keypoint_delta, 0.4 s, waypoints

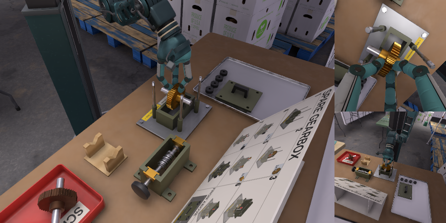R 26 435 554, 5 100 -4, -80 6 59, 14, tips 0 -21 157, 10 6 153, -11 6 152. Base. Camera 571, 1 70 71, 100 -1 0

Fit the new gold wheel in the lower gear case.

R499508501490501507512500491t500520492i492495495m507495496 B500500500
